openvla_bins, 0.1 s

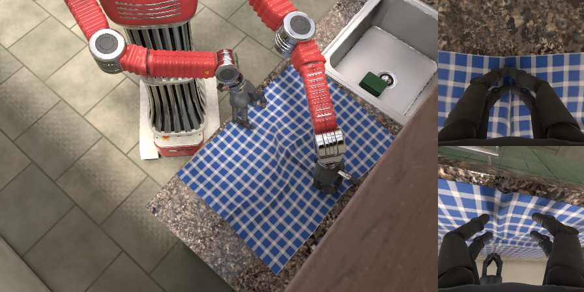R 115 -106 1156, 40 53 75, 48 -82 32, 72, tips 19 -44 147, 18 44 147, -18 44 147, -18 -43 147. L 349 129 1082, 25 58 78, -72 65 -25, 0, tips 18 2 147, 18 -7 148, -18 -9 148, -18 6 147. Camera 1990, 0 -36 -93

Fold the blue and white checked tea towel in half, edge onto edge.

128 128 128 128 128 128 145 128 128 128 128 128 128 128 128 128 128 128 128 128 128 128 128 128 128 0 128 128 128 128 128 128 128 128 128 128 128 128
